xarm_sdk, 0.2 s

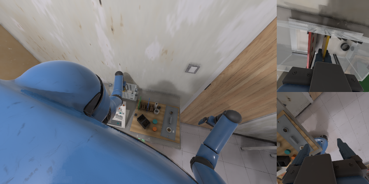R 547 -251 216, 0 0 -100, 0 -100 0, 94. L 468 568 101, 1 0 -100, 42 -91 0, 9. Base. Head 38 55. Camera 87 45 936, 45 35 -82, 62 -79 0
right.set_servo_cartesian([547.1, -250.9, 215.9, 180.0, 0.0, 0.0])
right.set_gripper_position(850)
left.set_servo_cartesian([467.9, 567.6, 101.1, 180.0, -0.4, 25.1])
left.set_gripper_position(79)
base.move(0.0, 0.0, 0.0)
head.move(38.0, 55.0)

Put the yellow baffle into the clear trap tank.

right.set_servo_cartesian([547.0, -251.1, 215.9, 180.0, 0.0, 0.0])
left.set_servo_cartesian([467.6, 567.3, 95.6, 180.0, -0.4, 25.1])
left.set_gripper_position(0)
